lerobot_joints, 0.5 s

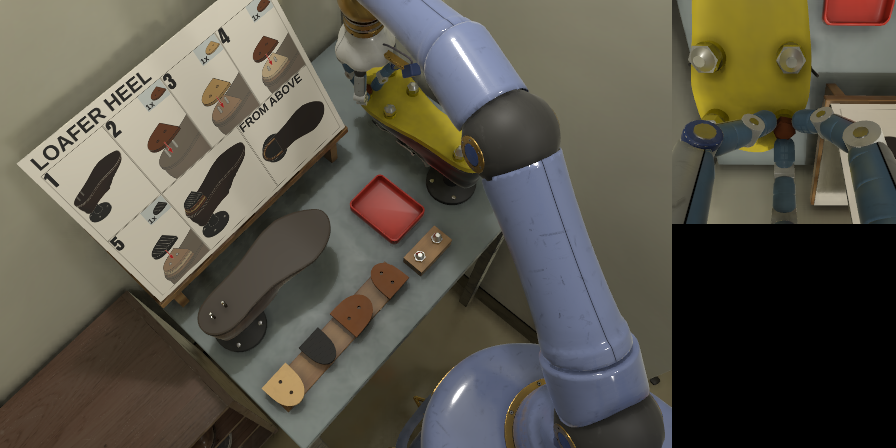R joints 24 51 5 54 -4 76 -80, 618 -228 156, -1 0 -100, 50 87 -1, 16, tips 0 -16 146, 14 8 146, -13 8 146. Torso joints 514. Base. Camera 206 227 1008, 30 -26 -92, -74 -68 -5
{"j1.pos": 24.3, "j2.pos": 51.2, "j3.pos": 4.7, "j4.pos": 54.1, "j5.pos": -4.0, "j6.pos": 75.8, "j7.pos": -80.3, "grip.pos": 11, "thumb_x.pos": 0.0, "thumb_y.pos": -15.6, "thumb_z.pos": 146.1, "index_x.pos": 14.2, "index_y.pos": 8.1, "index_z.pos": 146.1, "middle_x.pos": -13.5, "middle_y.pos": 8.1, "middle_z.pos": 145.9, "t1.pos": 513.6, "forward.pos": 0.0, "left.pos": 0.0, "turn_left.pos": 0.0}

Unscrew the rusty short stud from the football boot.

{"j1.pos": 21.4, "j2.pos": 51.3, "j3.pos": -1.9, "j4.pos": 53.7, "j5.pos": 1.7, "j6.pos": 76.2, "j7.pos": -47.0, "grip.pos": 0, "thumb_x.pos": 0.0, "thumb_y.pos": -13.8, "thumb_z.pos": 145.3, "index_x.pos": 11.3, "index_y.pos": 9.1, "index_z.pos": 145.1, "middle_x.pos": -11.0, "middle_y.pos": 6.2, "middle_z.pos": 144.4, "t1.pos": 513.6, "forward.pos": 0.1, "left.pos": -0.2, "turn_left.pos": 0.0}
